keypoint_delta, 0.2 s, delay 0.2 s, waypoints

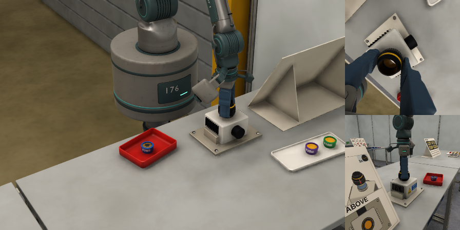R 157 972 1521, 0 100 0, -31 0 -95, 55. Base. Camera 1082, -1 54 84, 100 1 0

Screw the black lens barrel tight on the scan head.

R494501502507500486495500512 B500500500
